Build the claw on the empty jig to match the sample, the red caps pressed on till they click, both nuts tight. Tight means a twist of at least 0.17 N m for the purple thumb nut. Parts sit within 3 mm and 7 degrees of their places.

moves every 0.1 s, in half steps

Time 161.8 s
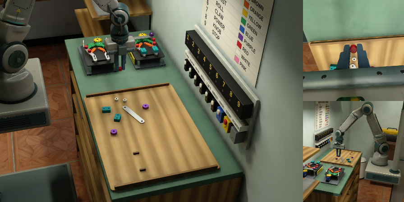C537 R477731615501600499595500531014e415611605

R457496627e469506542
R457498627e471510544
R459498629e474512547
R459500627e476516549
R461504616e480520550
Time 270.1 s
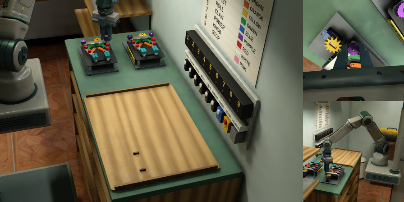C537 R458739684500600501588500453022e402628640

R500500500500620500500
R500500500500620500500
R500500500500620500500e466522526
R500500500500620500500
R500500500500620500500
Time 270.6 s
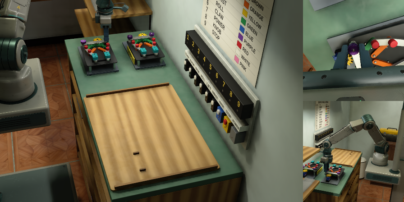C537 R457739684500600500499500400022e393633647

R500500500500620500500e468528528
R500502500500620500500
R500502500500620500500
R500502500500620500500e470534525
R500502500500620500500
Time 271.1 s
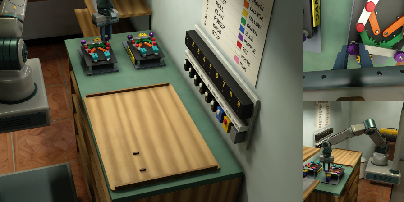C537 R457739684500600500411500454022e385640654

R500502500500608500500
R500502500500586500500e481526518
R500502500500556500500
R500502500500526500500
hold
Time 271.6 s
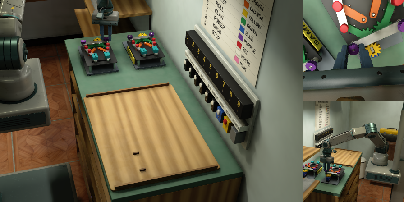C537 R457740684500600500400500508022e381646657

hold
R500502500500500500515
R500502500500500500509
hold
hold
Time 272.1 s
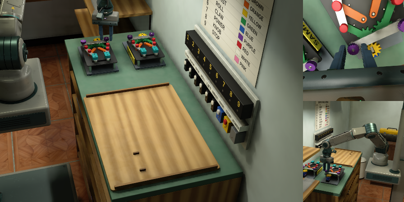C537 R457740684500600500400500508031e381646657

R502498498500494500500
R502498498500474500500
R500498500500450500500
R500498500500418500500e516478485
R500500500500394500500
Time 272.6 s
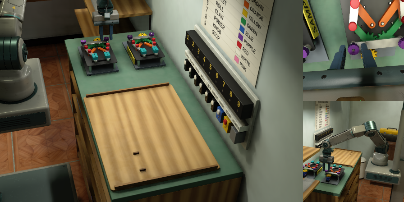C537 R457740684500600500407500464031e383643655

R500500500500382500500
R500498500500380500500e529470477
R500498500500380500500
R500500500500380500500
R500500498500380500500e530474477
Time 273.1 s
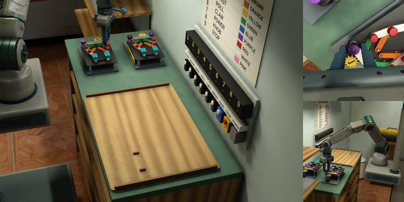C537 R458740684500600500489500401031e391635649

R500498498500380500500
R500500500500378500500
R502498500500380500500e532482476
R500500500500380500500
R498500500500380500500
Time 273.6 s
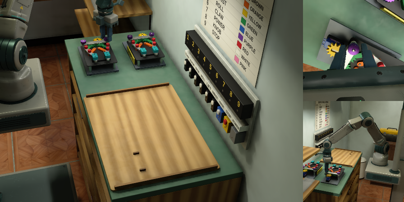C537 R457739684500600501583500444031e399629642

R500500500500380500500
R502498498500380500500e531488479
R500498500500380500500
R500500500500380500500
R500500500500380500500
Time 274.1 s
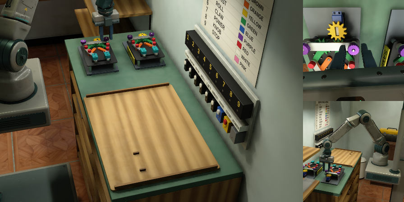C537 R458739684500600500588500548031e408626636

R500500500500380500500e529494479
R500498500500380500500
R500500498500380500500
R502500498500380500500
R500500500500384500500e529498481
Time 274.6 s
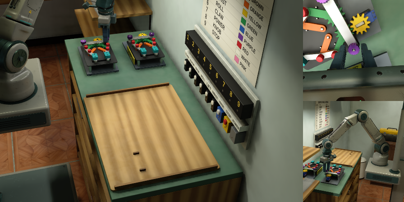C537 R458739684500600500499500600031e416625630

R500500500502404500500
R498500500502428500500
R500500500500460500500
hold
R500500500
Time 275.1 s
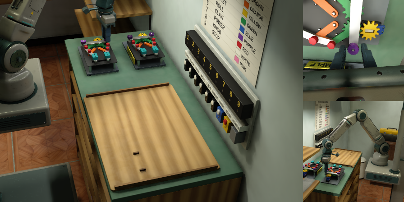C537 R458739685501600500456500590031e420624627

hold
R500500498500502500469
hold
hold
hold
R500500500500504500500
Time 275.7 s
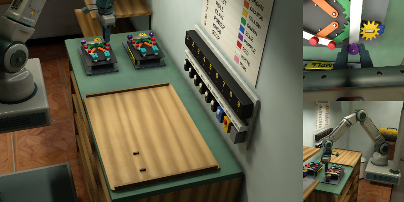C537 R458739684501600500457500590022e420624627

R500500500500524500500
R500500500500550500500
R500500500500582500500e474500517
R500500500500606500500
R500500500500618500500
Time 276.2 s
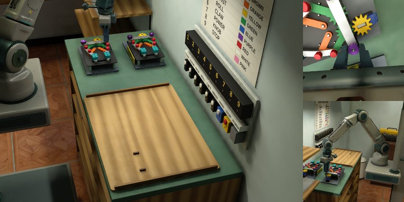C537 R458739684500600500510500599022e416625630

R500500500500620500500e466504524
R500500500500620500500
R500500500500620500500
R500500500500620500500e466508524
R500500500500620500500
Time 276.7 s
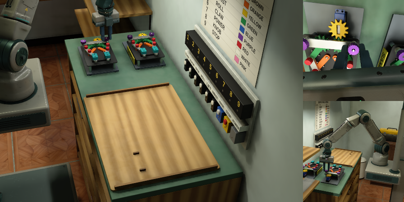C537 R458739684500600500593500537022e407626636

R500500500500620500500
R500500500500620500500e466514526
R500500500500620500500
R500500500500620500500
R500500500500620500500e466520526
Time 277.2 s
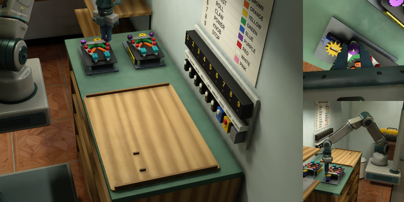C537 R457739684500600501576500435022e399629642

R500500500500620500500
R500500500500620500500
R500502500500620500500e466524528
R500502500500622500500
R500502500500622500500
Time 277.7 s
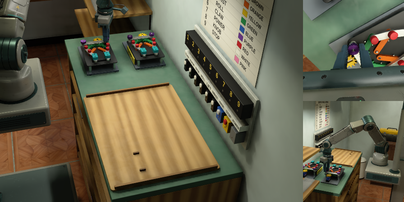C537 R457740684500600500477500403022e390635649

R500502500500620500500e468532526
R500502500500620500500
R500502500500620500500
R500502500500616500500e473534523
R500502500500596500500
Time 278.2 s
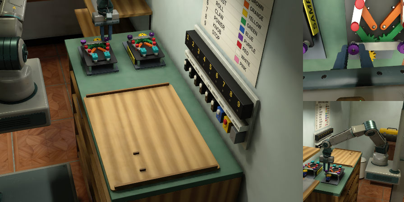C537 R457740684500600500403500474022e383643655

R500502500500572500500
R500502500500540500500
hold
hold
hold
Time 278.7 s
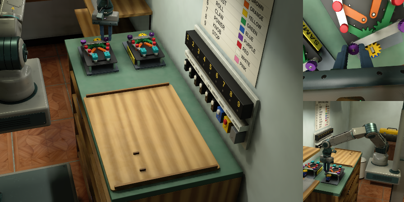C537 R457740684500600500400500508022e381646657

R500502500500500500514
R500502500500500500509
hold
hold
R502498498500488500500
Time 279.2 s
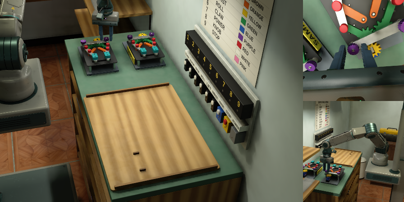C537 R457740684500600500400500508031e381646657

R502498498500466500500
R500498498500438500500e511486492
R500500500500410500500
R500500500500394500500
R500498500500390500500e527470479
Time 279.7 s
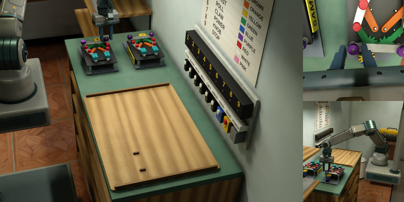C537 R457740684500600500414500449031e385641654

R500498500500388500500
R500500500500388500500
R502500500500390500500e527476479
R500500500500390500500
R498500500500388500500
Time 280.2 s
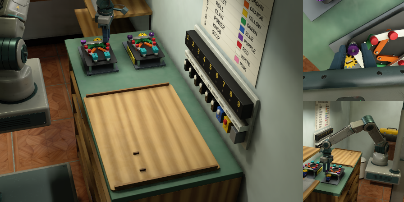C537 R457740684500600500497500400031e392634648

R500498500500388500500e529480477
R500498498500390500500
R500500500500390500500
R500500500500390500500
R500500500500388500500e527486479
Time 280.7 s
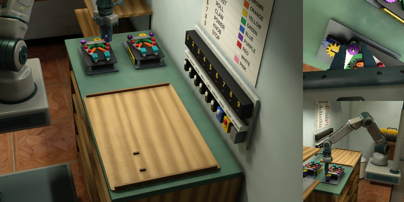C537 R458740684500600501583500444031e400629642

R500498500500388500500
R500500500500390500500
R502500500500390500500
R500498498500388500500e527490479
R500498498500388500500
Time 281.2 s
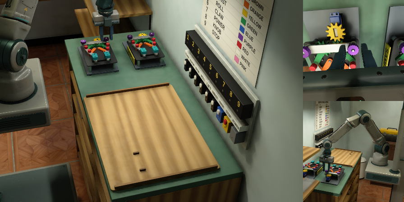C537 R458739684500600500591500541031e408626636

R500500500500390500500
R500500500500390500500
R500500500500390500500e527496481
R500500498500390500500
R500500500500390500500
